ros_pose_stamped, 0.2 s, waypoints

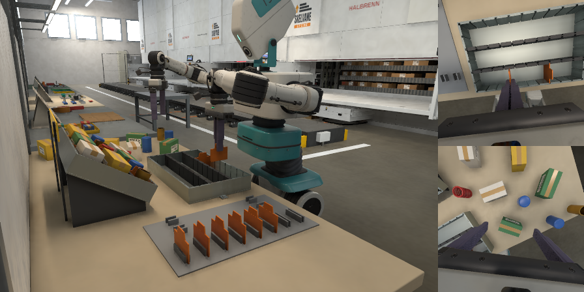R 413 -367 1038, 0 0 -100, -50 -87 0, 128. L 291 55 966, 0 1 -100, 13 -99 -1, 2. Base. Camera 747 1058 1259, -40 -88 -25, -91 41 1
right_pose: {position: {x: 0.4127, y: -0.3674, z: 1.0376}, orientation: {x: 0.967, y: -0.256, z: 0.000, w: 0.002}}
right_gripper: {position: 0.1280}
left_pose: {position: {x: 0.2907, y: 0.0547, z: 0.9662}, orientation: {x: -0.998, y: -0.067, z: 0.000, w: 0.005}}
left_gripper: {position: 0.0020}
base: {forward: 0.0000, left: 0.0000, turn_left: 0.000}

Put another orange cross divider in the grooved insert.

right_pose: {position: {x: 0.4124, y: -0.3672, z: 1.0372}, orientation: {x: 0.967, y: -0.256, z: 0.000, w: 0.001}}
left_pose: {position: {x: 0.2878, y: 0.0374, z: 0.9562}, orientation: {x: -0.998, y: -0.059, z: -0.004, w: 0.000}}
left_gripper: {position: 0.0000}
base: {forward: -0.0001, left: 0.0000, turn_left: 0.000}
